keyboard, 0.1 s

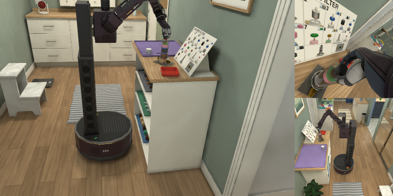R 157 392 1764, 0 100 1, 63 0 -78, 32, tips 13 17 104, 20 61 105, 5 62 105, -8 34 56, -18 33 50. Base. Camera 1463, 2 46 89, 100 -5 0

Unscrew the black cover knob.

> x21 thumb 2 14 -5 index 0 -8 -2 middle -1 -7 -2 ring 0 0 -2 little 0 0 -2
